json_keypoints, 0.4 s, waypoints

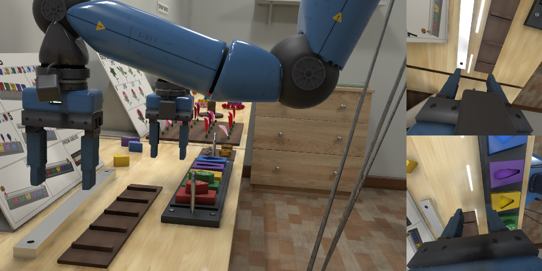R 441 -92 793, 0 0 -100, -100 -2 0, 51. L 521 263 830, 0 0 -100, -100 -3 0, 62. Camera 264 846 1016, 11 -98 -19, -99 -12 5
{"right": {"points": [441.5, -91.9, 912.9, 476.7, -90.7, 792.8, 405.9, -92.3, 792.9]}, "left": {"points": [520.2, 262.8, 950.5, 480.0, 261.8, 830.3, 561.5, 264.4, 830.6]}}

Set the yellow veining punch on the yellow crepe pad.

{"right": {"points": [558.3, -193.1, 908.9, 591.7, -191.9, 788.9, 524.8, -194.0, 788.9]}, "left": {"points": [520.2, 262.8, 950.4, 480.0, 261.8, 830.2, 561.4, 264.5, 830.5]}}
